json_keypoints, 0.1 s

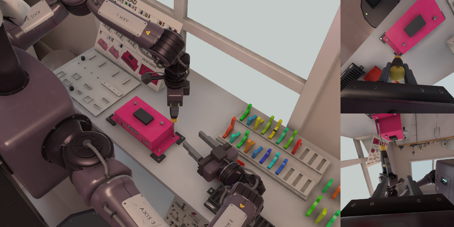R 374 -269 237, 14 99 -6, -99 14 4, 50. L 452 -117 193, 0 0 -100, 73 68 0, 31. Base. Camera -76 -599 1038, 46 44 -77, 69 -73 0
{"right": {"points": [357.6, -387.9, 243.4, 408.8, -274.2, 235.0, 339.3, -264.3, 238.2]}, "left": {"points": [452.2, -117.6, 313.5, 470.8, -99.9, 193.5, 433.6, -134.7, 193.5]}, "base": [0.0, 0.0, 0.000]}

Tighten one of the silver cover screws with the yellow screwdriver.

{"left": {"points": [452.2, -117.3, 313.9, 459.5, -110.2, 194.0, 444.8, -123.9, 193.9]}}
